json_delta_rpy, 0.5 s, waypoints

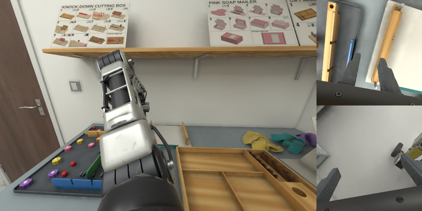R 272 -289 252, -32 -34 -88, -73 68 0, 110. L 60 751 138, 4 18 -98, 98 -22 0, 32. Base. Head 80 18. Camera 56 92 448, 17 94 -31, 98 -17 0

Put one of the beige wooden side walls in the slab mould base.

{"right": {"position": {"x": 0.0, "y": 0.0, "z": 0.3}}, "left": {"position": {"x": -108.7, "y": -15.5, "z": -22.8}, "rotation": {"roll": -7.3, "pitch": 1.7, "yaw": 1.6}}, "head": {"pan": -0.1, "tilt": 0.0}}
